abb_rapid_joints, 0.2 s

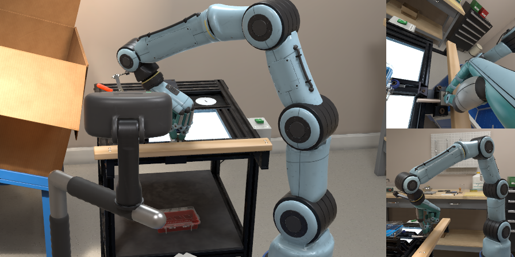R joints -91 4 15 98 -12 98 162, 303 433 914, 0 0 -100, 36 -93 0, 0, tips 16 46 147, 19 65 149, 8 53 74, -12 51 67, -26 50 60. Camera -1060 -541 1677, 76 51 -41, 57 -82 3
MoveAbsJ [-90.8,4.2,14.6,98.2,-12.1,98.3,162.0], vmax, fine, tool0;
g_MoveTo 0.0;
Set_thumb [16.1,45.7,146.9];
Set_index [19.3,65.2,148.7];
Set_middle [8.0,53.2,74.5];
Set_ring [-12.3,51.1,66.8];
Set_little [-26.1,49.7,60.2];

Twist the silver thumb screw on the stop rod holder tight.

MoveAbsJ [-89.5,4.9,14.4,97.2,-10.0,99.2,164.9], vmax, fine, tool0;
Set_thumb [30.8,79.7,130.2];
Set_index [26.1,33.5,132.0];
Set_middle [8.0,53.2,74.4];
Set_ring [-12.5,51.4,66.8];
Set_little [-25.6,49.7,60.0];
